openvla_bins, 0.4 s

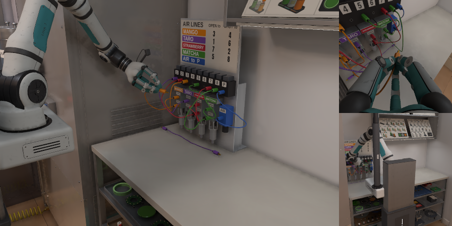R -53 -107 1290, 80 60 0, -55 74 -39, 5, tips 0 -12 148, 10 -4 147, 5 7 146, -7 9 148, -9 -4 147. Base. Camera 594, 0 -95 -32

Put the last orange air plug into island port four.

131 115 127 108 89 95 0 128 128 128 128 128 128 128 128 128 128 128 128 128 128 128 128 128 128
